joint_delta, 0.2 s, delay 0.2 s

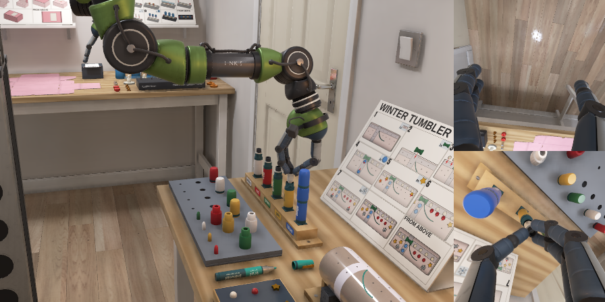R joints 7 10 78 -19 -68 -134, 537 -287 124, -14 17 -98, -64 74 22, 2, tips 0 -9 144, 12 11 146, -12 10 147. L joints 65 32 64 -38 -110 -74, 253 741 238, 0 0 -100, -100 0 0, 126, tips 0 75 145, 12 -74 147, -12 -74 147. Torso joints 841. Base. Camera 22 -1178 519, 34 88 -33, 93 -36 2

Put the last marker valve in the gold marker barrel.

R500500492499508503498t500506497i500495498m500493497 B500500500
